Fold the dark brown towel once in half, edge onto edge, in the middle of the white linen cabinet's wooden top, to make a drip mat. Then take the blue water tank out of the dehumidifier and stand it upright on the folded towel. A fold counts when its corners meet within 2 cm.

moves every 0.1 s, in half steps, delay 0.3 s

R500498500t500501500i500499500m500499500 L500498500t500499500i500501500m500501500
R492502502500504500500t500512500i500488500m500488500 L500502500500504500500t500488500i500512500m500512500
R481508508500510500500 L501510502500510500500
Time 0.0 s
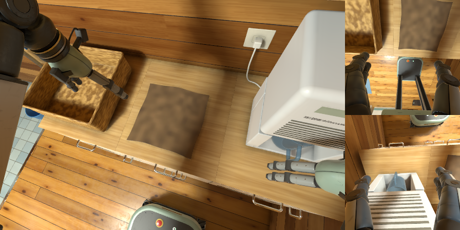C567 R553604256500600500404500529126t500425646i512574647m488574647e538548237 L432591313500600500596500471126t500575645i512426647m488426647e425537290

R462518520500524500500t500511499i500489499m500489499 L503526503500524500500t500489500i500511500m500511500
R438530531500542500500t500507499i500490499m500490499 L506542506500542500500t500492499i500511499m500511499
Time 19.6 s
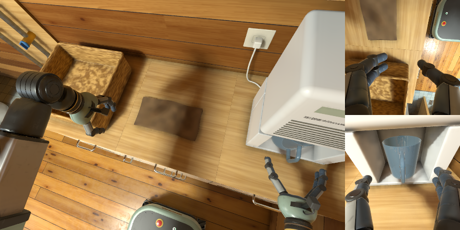C567 R566648267528530591596500471124t500429646i512569647m488570647e532618197 L421625306503600509471509405060t500539645i512462646m488462646e413566276

R523498577t500504500i500495500m500496500
R520496565i500495500m500496500
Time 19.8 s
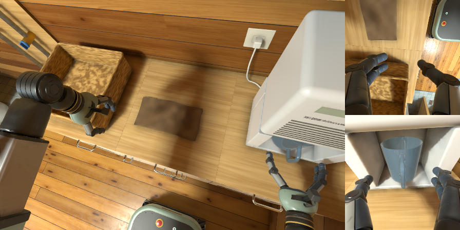C567 R568648272528531591596500471121t500430646i512568647m488568647e534618202 L421625306503600509471509405060t500539645i512462646m488462646e413566276

R515496548t500503500i500495500m500496500
R507498531t500503500i500495500m500496500
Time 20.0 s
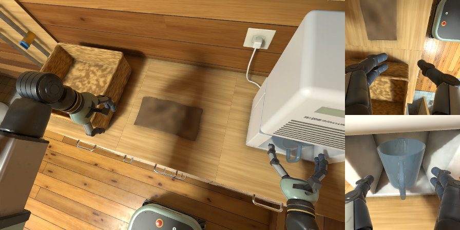C567 R570648279527531591596500471116t500432646i512565647m488566647e537619208 L421625306503600509471509405060t500539645i512462646m488462646e413566276

R503498518t500503500i500495500m500496500
R502498508t500503500i500495500m500496500
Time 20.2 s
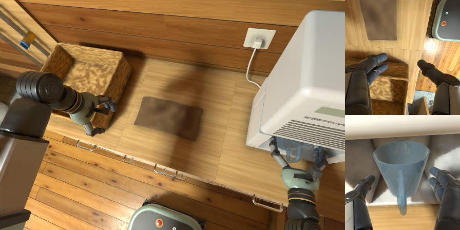C567 R572648285527531591596500471110t500435646i512562647m488563647e539619213 L421625306503600509471509405060t500539645i512462646m488462646e413566276

R501498502t500503500i500501500m500496500
Rt500503500i500501500m500496500
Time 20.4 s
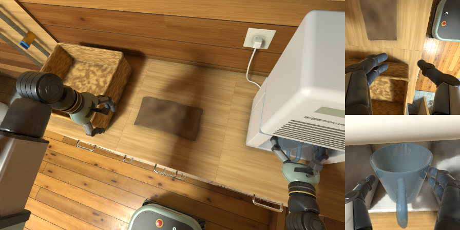C567 R573648288527531591596500471107t500437646i512559647m488561647e540619216 L421625306503600509471509405060t500539645i512462646m488462646e413566276

Rt500502500m500496500
Rt500498500m500496500
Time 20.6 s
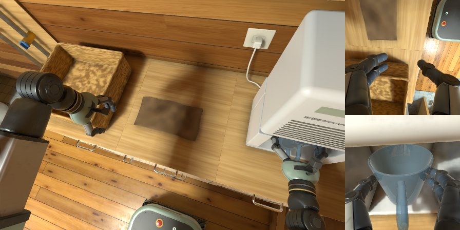C567 R573648289528531591596500471102t500439646i512557647m488559647e540619217 L421625306503600509471509405060t500539645i512462646m488462646e413566276

Rm500496500
Rm500496500
Rm500496500
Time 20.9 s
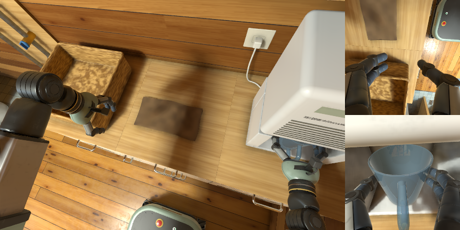C567 R573648289528531591596500471099t500441646i512558647m488555647e540619217 L421625306503600509471509405060t500539645i512462646m488462646e413566276

Rm500496500
Rt500511501i500493501m500494501
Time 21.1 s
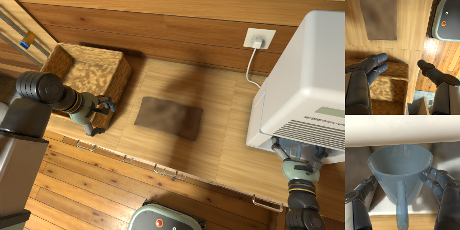C567 R573648289528531591596500471100t500439646i512558647m488553647e540619217 L421625306503600509471509405060t500539645i512462646m488462646e413566276

Rt500521500i500486501m500488500
Rt500529500i500480501m500482500
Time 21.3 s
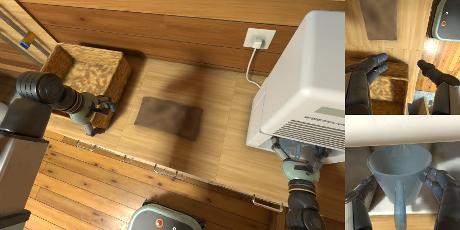C567 R573648289528531591596500471100t500438646i512558647m488552647e540619217 L421625306503600509471509405060t500539645i512462646m488462646e413566276

Rm500479499
Rt500526499i500480500m500477499
